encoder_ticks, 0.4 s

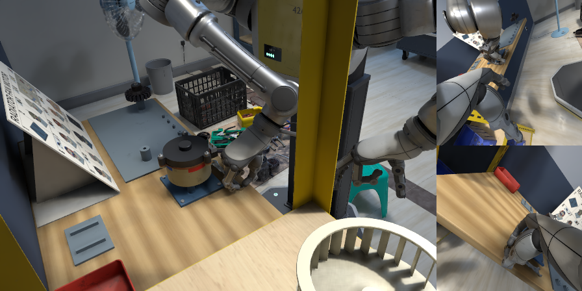R joints 111 4 -101 94 -107 85 -54, 463 130 1, 4 -15 -99, 97 -22 7, 1, tips 18 38 122, 19 62 123, 7 48 70, -11 45 62. L joints 89 121 -125 130 -53 34 108, 330 369 52, 0 -1 -100, -47 88 0, 104, tips 9 10 133, 26 -112 134, 7 -112 135, -11 -43 71. Torso joints 660. Base. Camera 901 584 553, -53 -63 -56, -72 69 -8
3308,2088,895,3118,832,3020,1435,1,18,38,122,19,62,123,7,48,70,-11,45,62,3066,3430,631,3528,1448,2429,3282,104,9,10,133,26,-112,134,7,-112,135,-11,-43,71,660,0,0,2048

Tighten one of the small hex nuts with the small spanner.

3310,2067,902,3085,839,3022,1420,0,18,42,121,19,59,122,7,48,70,-11,45,62,3066,3430,631,3528,1448,2430,3282,103,8,10,133,26,-112,134,7,-113,135,-11,-43,71,660,0,0,2048
